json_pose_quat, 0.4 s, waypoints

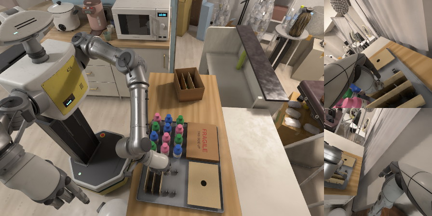R 474 -408 430, 0 0 -100, 98 -20 0, 71, tips 9 -10 133, 17 108 136, 6 47 81, -11 43 72. L 659 -201 109, 10 2 -99, -98 -18 -10, 4, tips 16 -36 135, 17 -65 135, 7 -47 80, -11 -43 71. Base. Camera 737 -447 900, -19 59 -78, 95 30 0
{"right": {"position": [0.474, -0.408, 0.430], "rotation": [0.000, -0.775, -0.632, -0.001], "gripper": 0.071, "thumb": [0.009, -0.010, 0.133], "index": [0.017, 0.108, 0.136], "middle": [0.006, 0.047, 0.081], "ring": [-0.011, 0.043, 0.072]}, "left": {"position": [0.659, -0.201, 0.109], "rotation": [0.040, -0.767, 0.640, -0.032], "gripper": 0.004, "thumb": [0.016, -0.036, 0.135], "index": [0.017, -0.065, 0.135], "middle": [0.007, -0.047, 0.080], "ring": [-0.011, -0.043, 0.071]}, "base": [0.000, 0.000, 0.000]}

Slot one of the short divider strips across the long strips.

{"right": {"gripper": 0.072, "index": [0.017, 0.112, 0.134]}, "left": {"position": [0.658, -0.201, 0.087], "rotation": [0.041, -0.767, 0.640, -0.032], "gripper": 0.003, "thumb": [0.017, -0.036, 0.135], "ring": [-0.011, -0.043, 0.070]}}
